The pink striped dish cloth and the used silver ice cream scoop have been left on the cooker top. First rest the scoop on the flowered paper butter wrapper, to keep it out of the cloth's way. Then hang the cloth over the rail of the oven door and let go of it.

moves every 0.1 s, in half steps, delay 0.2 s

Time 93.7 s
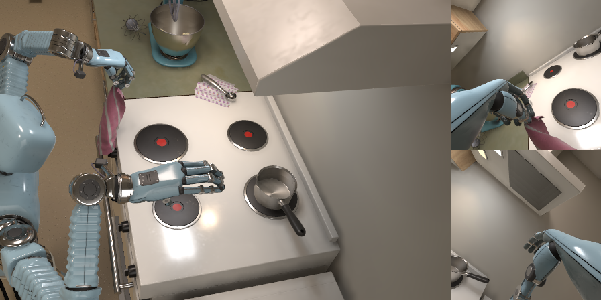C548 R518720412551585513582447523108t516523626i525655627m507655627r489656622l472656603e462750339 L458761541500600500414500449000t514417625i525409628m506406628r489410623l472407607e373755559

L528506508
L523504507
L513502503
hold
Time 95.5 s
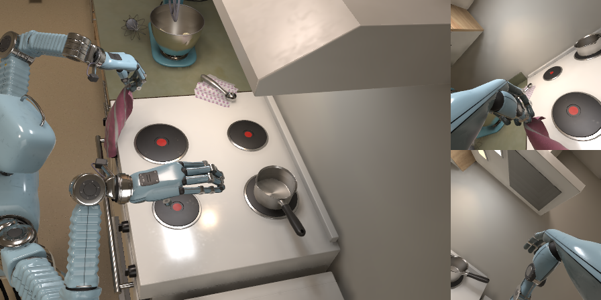C548 R518720412551585513582447523108t516523626i525655627m507655627r489656622l472656603e462750339 L466765543500600500413500450000t514417625i525409628m506406628r489410623l472407607e374753558

L490534496499508502500
L489532498499508502500
L491532498500508500500
L491534498500510500500
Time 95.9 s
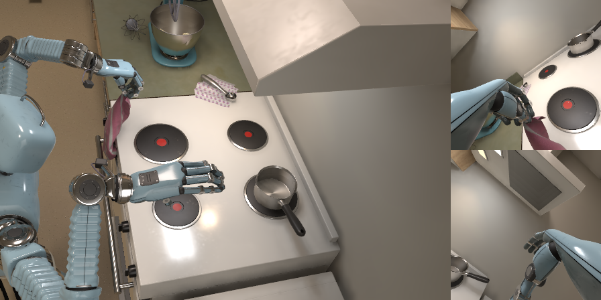C548 R518720412551585513582447523108t516523626i525655627m507655627r489656622l472656603e462750339 L464772542500600500411500455000t514417625i525409628m506406628r489410623l472407607e370760560

L491534498500512500500
L491530498500512500500
L491528498500512500500
L491526498497512500500
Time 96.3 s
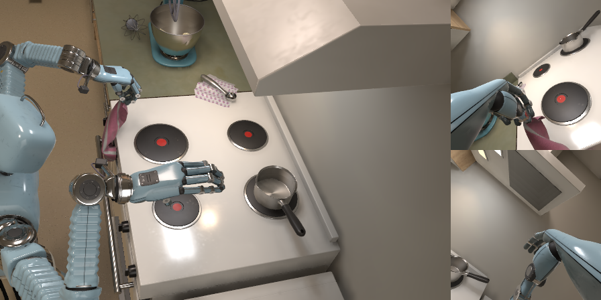C548 R518720412551585513582447523108t516523626i525655627m507655627r489656622l472656603e462750339 L462779542500600500407500462000t514417625i525409628m506406628r489410623l472407607e367767560

L491524498499512502500e481520497
L494522498500512500500
L494520498500512500500
L491518498499512502500
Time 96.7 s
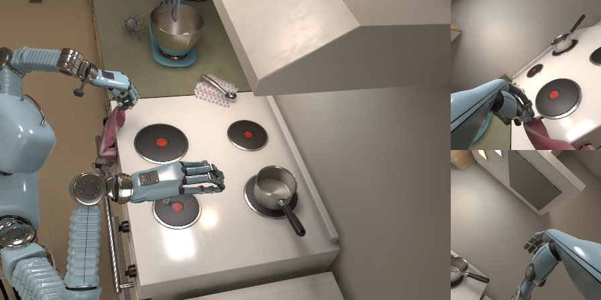C548 R518720412551585513582447523108t516523626i525655627m507655627r489656622l472656603e462750338 L460785541500600500404499471000t514417625i525409628m506406628r489410623l472407607e363773560

L491514498500512503500
L491512498500514503500
L491512498500514503500
L491512498500514503500
